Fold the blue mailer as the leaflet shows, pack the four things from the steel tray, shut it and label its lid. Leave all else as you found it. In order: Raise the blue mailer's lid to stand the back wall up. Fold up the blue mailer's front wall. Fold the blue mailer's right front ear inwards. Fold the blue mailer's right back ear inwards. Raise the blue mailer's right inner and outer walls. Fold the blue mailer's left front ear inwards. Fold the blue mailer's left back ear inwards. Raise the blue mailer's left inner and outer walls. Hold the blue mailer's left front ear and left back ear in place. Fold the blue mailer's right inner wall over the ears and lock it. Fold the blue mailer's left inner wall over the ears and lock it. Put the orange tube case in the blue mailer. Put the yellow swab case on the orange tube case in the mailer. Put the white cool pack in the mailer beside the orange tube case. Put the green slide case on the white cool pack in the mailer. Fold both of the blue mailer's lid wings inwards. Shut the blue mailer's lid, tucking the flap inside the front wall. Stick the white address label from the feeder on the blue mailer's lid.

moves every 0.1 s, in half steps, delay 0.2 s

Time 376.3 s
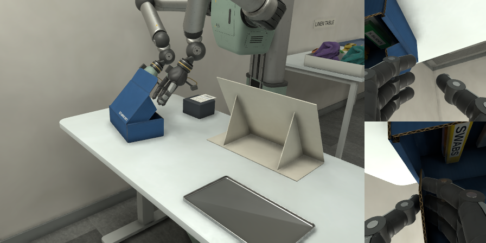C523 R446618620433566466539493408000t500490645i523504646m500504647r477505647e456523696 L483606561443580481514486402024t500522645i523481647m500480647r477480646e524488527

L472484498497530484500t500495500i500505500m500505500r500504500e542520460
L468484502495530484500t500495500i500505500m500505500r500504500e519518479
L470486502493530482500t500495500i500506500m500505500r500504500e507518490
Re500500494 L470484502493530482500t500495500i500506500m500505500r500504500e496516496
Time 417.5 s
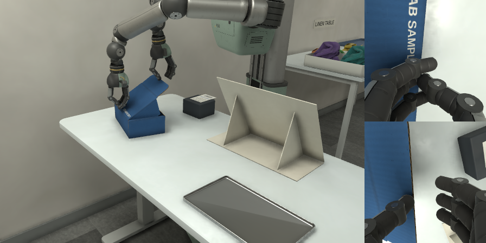C523 R483596616513599506588486545026t500477645i523521647m500521647r477521647e463492678 L435624594500600500409500459000t500499642i523504643m500489649r477502643e498518566

Rt500499500 L504508502500502500500
Rt500499499
hold
hold
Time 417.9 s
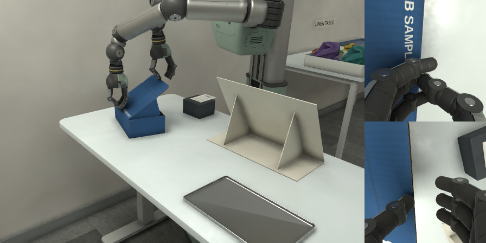C523 R483596616513599506588486545026t500477645i523521647m500521647r477521647e463492678 L434625595500600500408500461000t500499642i523504643m500489649r477502643e497520568

hold
hold
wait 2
Rt500501500 L502502500
L502506500
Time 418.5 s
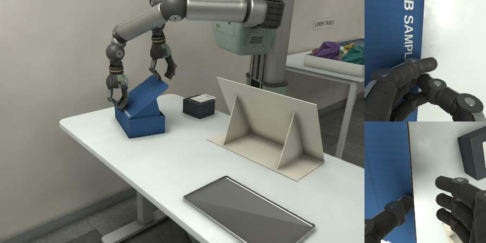C523 R483596616513599506588486545027t500477644i523521647m500521647r477521647e463492678 L434625595500600500408500461000t500499642i523504643m500489649r477502643e497520568

Rt500501501 L504508500
L504508500
L504510500
hold
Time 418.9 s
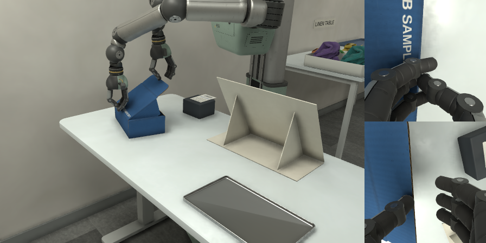C523 R483596616513599506588486545026t500477645i523521647m500521647r477521647e463492678 L434627595500600500408500461000t500499642i523504643m500489649r477502643e497521568

L506508500t500491495
R502500500
hold
hold
L506510500
Rt500500499 L506508500
Lt500490495
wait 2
Lt500491495m500515494
